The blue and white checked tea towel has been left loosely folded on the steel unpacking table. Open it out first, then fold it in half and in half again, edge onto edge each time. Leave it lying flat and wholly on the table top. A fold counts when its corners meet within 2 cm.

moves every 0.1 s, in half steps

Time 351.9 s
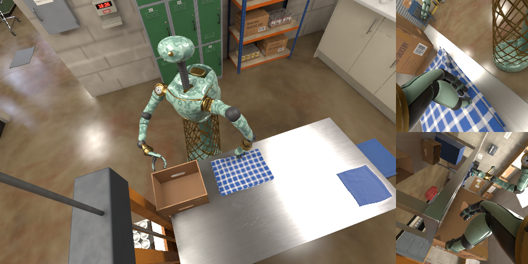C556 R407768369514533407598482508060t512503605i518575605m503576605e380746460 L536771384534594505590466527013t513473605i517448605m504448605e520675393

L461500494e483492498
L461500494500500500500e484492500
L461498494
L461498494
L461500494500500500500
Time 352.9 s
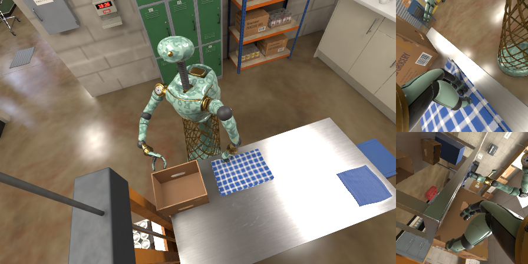C556 R407768369514533407598482508060t512503605i518575605m503576605e380746460 L517771380535594505590465527013t513473605i517448605m504448605e510671392

hold
hold
L492500499
L480500498
L472498497
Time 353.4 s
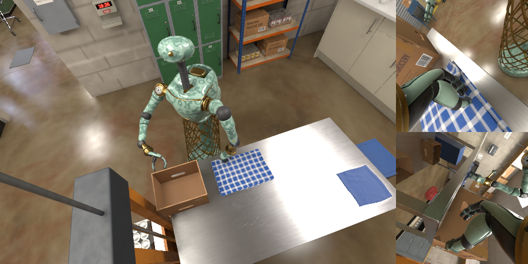C556 R407768369514533407598482508060t512503605i518575605m503576605e380746460 L515771379535594505590465527013t513473605i517448605m504448605e509671392

L466498497
L465500495498500501500
L465500495498500504500e494500499
L465500495497500505500
L465500495497500505500
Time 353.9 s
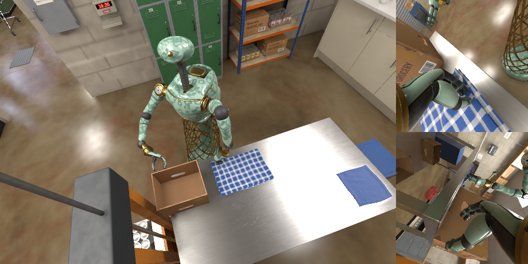C556 R407768369514533407598482508060t512503605i518575605m503576605e380746460 L505771377532595504591468527012t513473605i517449605m504448605e507670393

L465500495498500504500
L463500497499500506500
L463500497498500507500
L465498495496500508500
L473498496496500508500
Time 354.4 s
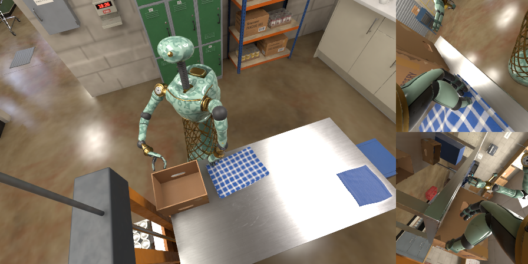C556 R407768369514533407598482508060t512503605i518575605m503576605e380746460 L495771374527596502592473528012t513473605i517448605m504448605e505671392

L483500498498500507500
L491502502
hold
hold
hold
hold
